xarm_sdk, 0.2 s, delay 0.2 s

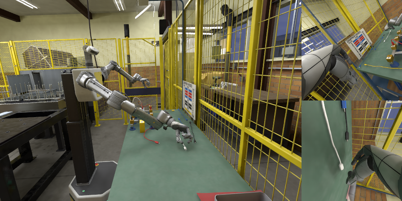R 777 -565 894, 2 -82 -57, 100 0 4, 12, tips 16 31 122, 18 71 124, 7 47 80, -11 43 72. L 574 476 1111, 37 -31 -88, -68 56 -48, 13, tips 16 -30 122, 18 -71 123, 7 -47 81, -10 -44 71. Base. Camera 550 -1419 1369, 3 97 -22, 100 -4 -4
right.set_servo_cartesian([776.8, -565.1, 894.3, 176.1, 55.0, 86.6])
right.set_gripper_position(102)
right.move_thumb(16.4, 30.6, 122.2)
right.move_index(17.9, 70.9, 123.7)
right.move_middle(7.1, 47.5, 80.0)
right.move_ring(-10.8, 43.2, 71.5)
left.set_servo_cartesian([574.2, 476.2, 1111.1, -151.2, -0.2, -129.7])
left.set_gripper_position(107)
left.move_thumb(16.3, -30.1, 122.1)
left.move_index(18.0, -71.3, 123.4)
left.move_middle(7.1, -47.4, 80.7)
left.move_ring(-10.4, -43.6, 71.3)
base.move(0.0, 0.0, 0.0)

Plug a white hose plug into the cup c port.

right.set_servo_cartesian([778.4, -569.2, 854.4, 176.2, 55.0, 86.6])
right.set_gripper_position(100)
right.move_thumb(16.2, 30.4, 122.2)
right.move_index(17.8, 71.0, 123.7)
right.move_middle(7.1, 47.5, 79.6)
right.move_ring(-11.0, 43.8, 70.9)
left.set_servo_cartesian([574.4, 476.1, 1111.1, -151.2, -0.2, -129.8])
left.move_thumb(17.0, -30.0, 122.2)
left.move_index(18.0, -71.2, 123.0)
left.move_middle(7.1, -47.4, 80.8)
left.move_ring(-10.4, -43.6, 71.2)
